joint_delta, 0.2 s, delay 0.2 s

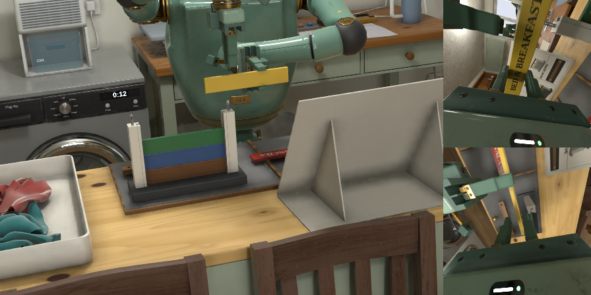R joints 113 10 -88 62 -123 126 -91, 557 -56 1146, 0 0 -100, 99 17 0, 24. L joints 84 9 -99 110 46 -147 65, 541 14 1095, 98 17 -1, -1 0 -100, 35. Torso joints 329. Camera 2184 -195 1550, -93 6 -35, 9 99 -7

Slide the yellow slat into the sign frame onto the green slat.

R496501501502499497503500 L501495499495497502499465
